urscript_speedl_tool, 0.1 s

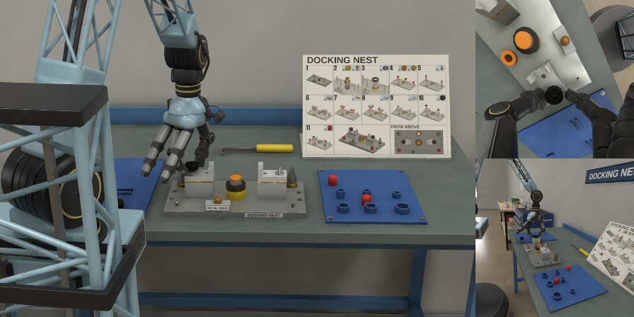R -122 652 1472, 0 100 -1, -62 -1 -79, 35, tips 0 -30 176, 30 125 157, 0 28 178, -30 124 157. Base. Camera 750, 0 40 92, 100 1 0

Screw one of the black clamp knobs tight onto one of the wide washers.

speedl(in_tool([0.000, 0.000, 0.000, 0.00, 0.00, 0.00]), a=5)
rq_move(231)
set_thumb([0.000, -0.041, -0.010])
set_index([0.000, -0.010, 0.008])
set_middle([0.000, 0.030, -0.010])
set_ring([0.000, 0.000, 0.000])
set_base([0.000, 0.000, 0.00])
